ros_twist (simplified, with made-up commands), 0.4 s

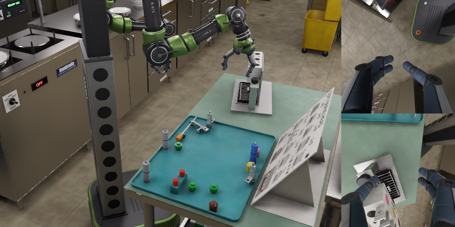R 446 -258 1092, -15 12 -98, -75 63 19, 87, tips 0 -52 146, 12 52 147, -12 51 147. L 250 227 911, 19 1 -98, -98 -4 -19, 20, tips 0 19 145, 12 -18 147, -12 -18 147. Base. Camera -266 -1610 1772, 25 82 -51, 96 -29 0

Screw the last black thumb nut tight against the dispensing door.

right_twist: {linear: {x: 0.083, y: -0.051, z: -0.011}, angular: {x: -0.10, y: -0.18, z: 0.39}}
right_gripper: {position: 0.051}
right_thumb: {thumb_x: 0.000, thumb_y: 0.036, thumb_z: 0.000}
right_index: {index_x: 0.000, index_y: -0.034, index_z: 0.000}
right_middle: {middle_x: 0.000, middle_y: -0.035, middle_z: 0.000}
left_twist: {linear: {x: 0.000, y: 0.000, z: 0.000}, angular: {x: 0.00, y: 0.00, z: 0.00}}
left_gripper: {position: 0.021}
left_thumb: {thumb_x: 0.000, thumb_y: 0.000, thumb_z: 0.000}
left_index: {index_x: 0.000, index_y: 0.000, index_z: 0.000}
left_middle: {middle_x: 0.000, middle_y: 0.000, middle_z: 0.000}
cmd_vel: {linear: {x: 0.000, y: 0.000}, angular: {z: -0.002}}
